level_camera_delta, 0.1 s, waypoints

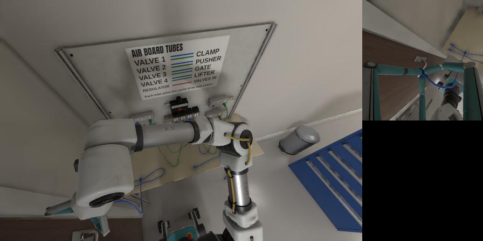R -276 472 17, -53 84 -13, 81 54 21, 9, tips 0 -9 167, 11 5 167, -11 5 167. Base. Head -16 53. Camera 865, 0 80 59, 100 0 0

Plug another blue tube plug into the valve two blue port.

R500500501500501500491t500502499i487498492m512498493 B500500500 E500500
